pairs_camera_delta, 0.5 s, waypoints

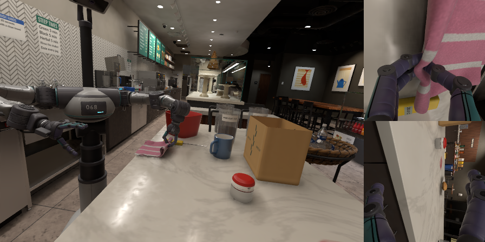R -314 58 507, 91 41 7, 41 -88 -25, 83, tips 0 -50 96, 8 49 97, -8 49 97. L -60 104 737, -32 91 24, -94 -34 4, 0, tips 0 4 93, 8 -5 95, -8 -5 95. Camera 1176, 8 -97 -22

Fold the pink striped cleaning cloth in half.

R: position x=+0 y=+0 z=+0 thumb thumb_x=+0 thumb_y=+0 thumb_z=+0 index index_x=+0 index_y=+0 index_z=+0 middle middle_x=+0 middle_y=+0 middle_z=+0 | L: position x=+26 y=+8 z=-2 rotation rx=-0.9 ry=+1.4 rz=-6.0 thumb thumb_x=+0 thumb_y=-9 thumb_z=-5 index index_x=+0 index_y=+9 index_z=-4 middle middle_x=+0 middle_y=+8 middle_z=-4
